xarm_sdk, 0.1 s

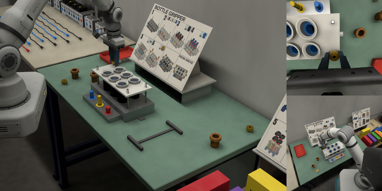R 448 417 969, 0 0 -100, -54 84 0, 29. Base. Camera 451 -1243 1731, 7 86 -50, 100 -8 1
arm.set_servo_cartesian([448.3, 417.1, 968.7, -179.9, 0.0, -147.6])
arm.set_gripper_position(223)
base.move(0.0, 0.0, 0.0)

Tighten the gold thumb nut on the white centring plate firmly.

arm.set_servo_cartesian([448.4, 417.3, 968.4, -180.0, 0.0, -147.8])
arm.set_gripper_position(3)
base.move(-0.3, 0.0, 0.0)
